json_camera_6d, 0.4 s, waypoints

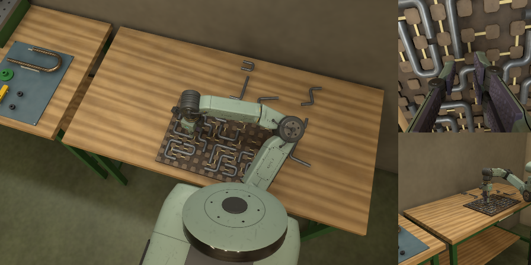R -23 -8 1377, 3 39 92, 44 -83 34, 24. Base. Camera 1332, -3 -39 -92
{"arm": {"position": [-0.023, -0.008, 1.377], "rotation": [-0.897, -0.397, 0.197, 0.442, -0.831, 0.338], "gripper": 0.024}, "base": [0.000, 0.000, 0.000]}

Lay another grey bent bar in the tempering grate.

{"arm": {"position": [0.087, -0.046, 1.390], "rotation": [-0.773, -0.572, 0.274, 0.633, -0.719, 0.287], "gripper": 0.024}, "base": [0.000, 0.000, 0.000]}
